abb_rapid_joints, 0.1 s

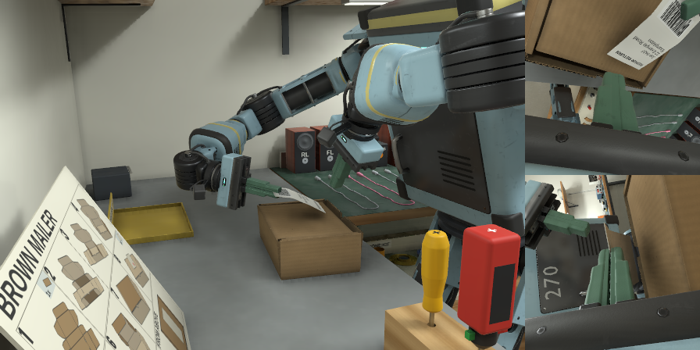R joints 77 35 -83 74 -30 91 -22, 388 -106 954, -69 71 -15, 17 -5 -98, 0. L joints 107 30 -101 136 69 -55 117, 294 -11 988, 5 -50 -87, 9 -86 50, 0. Torso joints 478. Base. Camera 753 798 1230, -34 -91 -24, -93 36 -3
T_ROB_R: MoveAbsJ [77.0,35.4,-82.6,73.9,-30.0,91.4,-21.6], vmax, fine, tool0;
T_ROB_R: g_MoveTo 0.2;
T_ROB_L: MoveAbsJ [106.6,29.9,-101.0,135.5,68.6,-55.0,117.3], vmax, fine, tool0;
T_ROB_L: g_MoveTo 0.0;
Set_torso [478.4];
Set_base [0.0,0.0,0.0];

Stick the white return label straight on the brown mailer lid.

T_ROB_R: MoveAbsJ [77.4,34.0,-82.9,72.3,-30.5,93.9,-22.1], vmax, fine, tool0;
T_ROB_R: g_MoveTo 0.0;
T_ROB_L: g_MoveTo 0.3;
Set_base [-0.1,0.1,0.0];
